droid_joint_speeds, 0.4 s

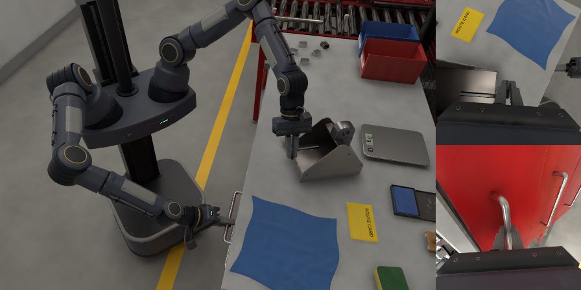R joints 17 90 35 66 10 18 2, 622 74 124, 29 79 -54, -41 -41 -82, 12. L joints 31 41 29 80 -36 42 -15, 619 307 330, 39 -16 -91, -37 -93 0, 8. Torso joints 564. Camera 1088 -252 1101, -59 36 -72, 53 85 -1

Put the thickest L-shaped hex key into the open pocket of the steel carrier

[-0.05, 0.02, -0.01, -0.07, 0.01, 0.03, 0.02, 1.00, 0.03, 0.01, 0.01, -0.06, 0.03, 0.04, -0.07, 1.00, 0.000]
